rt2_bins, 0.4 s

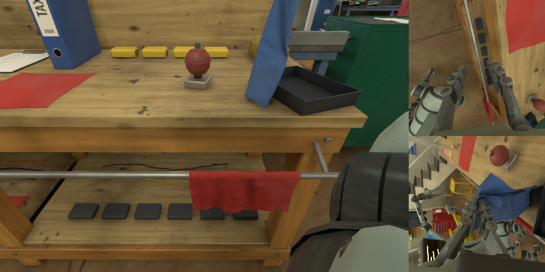R 379 -562 1132, 55 65 -52, -33 -40 -86, 3. L 651 103 1047, 25 -24 -94, 66 -67 35, 44. Camera 130 -62 1107, 58 -58 -58, -70 -71 0

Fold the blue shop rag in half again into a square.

0 128 128 128 128 128 128 244 128 128 128 128 128 128 158
